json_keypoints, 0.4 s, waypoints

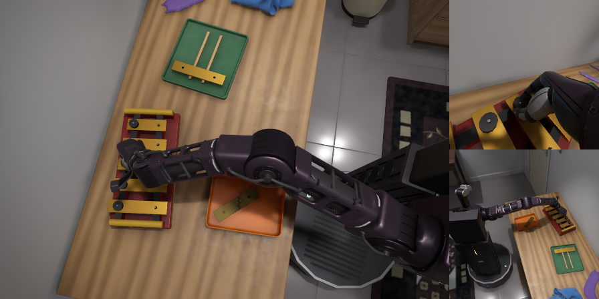R 140 -801 86, 27 -24 -93, -65 -76 1, 12, tips 12 21 104, 13 54 105, 6 38 52, -9 35 47, -18 35 43. Base. Camera 195 -477 892, -23 -10 -97, -38 93 -1
{"arm": {"points": [107.5, -771.7, 197.9, 150.6, -788.7, 86.1, 130.0, -812.9, 86.3], "thumb": [11.6, 21.3, 104.1], "index": [12.6, 53.7, 105.5], "middle": [5.7, 37.6, 52.4], "ring": [-8.8, 35.5, 47.1], "little": [-18.2, 35.0, 42.7]}, "base": [0.0, 0.0, 0.000]}

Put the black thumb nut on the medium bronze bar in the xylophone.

{"arm": {"points": [132.9, -741.0, 189.6, 153.7, -797.4, 85.2, 134.1, -801.1, 85.3], "thumb": [15.0, 35.3, 100.6], "index": [15.6, 38.6, 100.6], "middle": [5.7, 37.1, 53.1], "ring": [-8.8, 36.0, 47.0], "little": [-17.9, 34.6, 43.5]}}
